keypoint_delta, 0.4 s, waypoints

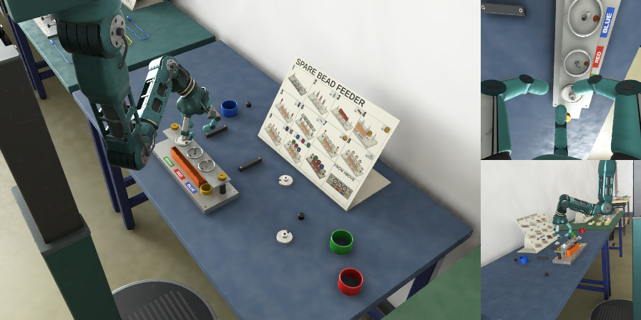R -148 951 1136, -1 100 0, -99 -1 -15, 40, tips 0 -28 137, 24 14 136, -24 14 137. Base. Camera 1078, -1 69 73, 100 1 0

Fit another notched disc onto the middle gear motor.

R649535449505499477498499525t500499500i501501500m499501500 B500500500
